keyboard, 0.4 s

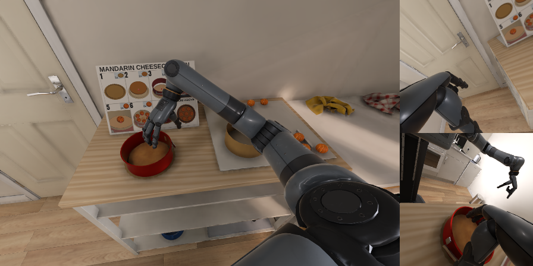R -125 412 432, 0 100 0, -67 0 -74, 96, tips 17 -17 120, 29 110 121, 6 111 122, -18 111 119. L -577 362 191, 1 100 0, 47 0 -88, 66, tips 17 11 123, 28 -100 125, 6 -44 75, -13 -40 67. Base. Head -28 43. Camera 516, 0 68 73, 100 0 0

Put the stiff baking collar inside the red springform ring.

R> d16 r3 w3 e3
